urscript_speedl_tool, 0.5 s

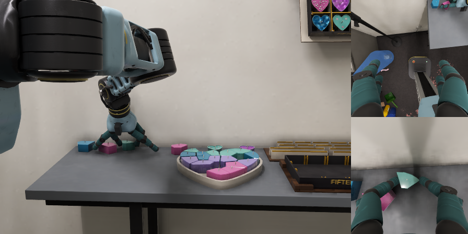R -150 331 1090, 6 89 45, 99 0 -12, 36, tips 19 -26 132, 19 26 132, -19 92 115, -19 -92 115. L -519 -17 790, 4 98 19, 98 0 -19, 112, tips 19 66 131, 19 -66 131, -19 -66 131, -19 66 131. Base. Camera 1197, 0 22 98, 100 1 0

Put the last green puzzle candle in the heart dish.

speedl(in_tool([-0.023, 0.021, -0.010, 0.00, 0.00, 0.00]), a=5) # right
rq_move(208) # right
set_thumb([0.000, 0.004, -0.003]) # right
set_index([0.000, -0.003, -0.004]) # right
set_middle([0.000, 0.000, 0.000]) # right
set_ring([0.000, 0.000, 0.000]) # right
speedl(in_tool([0.000, -0.001, 0.000, 0.00, 0.00, 0.00]), a=5) # left
rq_move(0) # left
set_thumb([0.000, 0.000, 0.000]) # left
set_index([0.000, 0.000, 0.000]) # left
set_middle([0.000, 0.000, 0.000]) # left
set_ring([0.000, 0.000, 0.000]) # left
set_base([0.000, 0.000, 0.000])
